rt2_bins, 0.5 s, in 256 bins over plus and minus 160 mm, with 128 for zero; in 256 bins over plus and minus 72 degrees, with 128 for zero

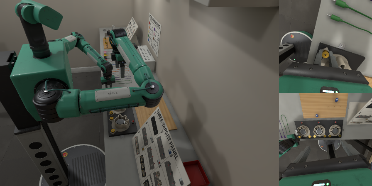R 423 31 367, 0 0 -100, 0 -100 0, 110. L 394 325 21, 0 0 -100, 100 -1 0, 22. Base. Camera 215 -825 900, 29 73 -62, 94 -34 3

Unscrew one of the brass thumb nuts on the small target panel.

0 128 128 128 128 128 128 0 128 128 129 128 128 141 255 128 128 128
